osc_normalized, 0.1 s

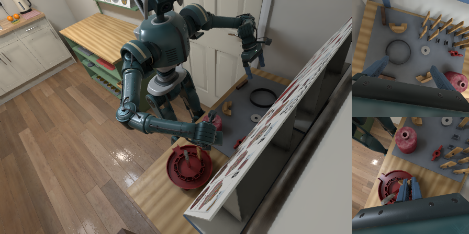R 506 -282 1041, -24 35 -91, 83 55 0, 9. L 462 200 1064, 42 -1 -91, -3 -100 0, 110. Base. Camera 758 -596 1701, -52 38 -76, 73 67 -16

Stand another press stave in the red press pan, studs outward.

[-0.017, -0.062, -0.050, 0.003, 0.000, 0.072, 1.00, 0.000, 0.000, 0.000, 0.000, 0.000, 0.000, -1.00, 0.000, 0.000, 0.000]
